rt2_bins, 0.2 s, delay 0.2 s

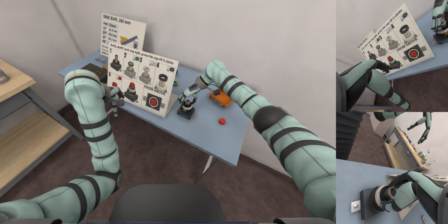R 548 -104 947, 0 1 -100, -13 99 1, 41, tips 13 12 105, 18 66 106, 3 66 106. L 432 193 1064, 0 0 -100, -100 0 0, 81, tips 13 10 103, 18 -89 104, 3 -90 105. Base. Head 0 50. Camera 91 -1 1464, 61 0 -79, 0 -100 0

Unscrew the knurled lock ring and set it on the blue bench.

0 128 128 128 128 128 128 88 128 129 128 127 127 128 128 128 128 128 128 128 128 128 128 0 128 128 128 128 128 128 128 128 128 128 128 128 128 128
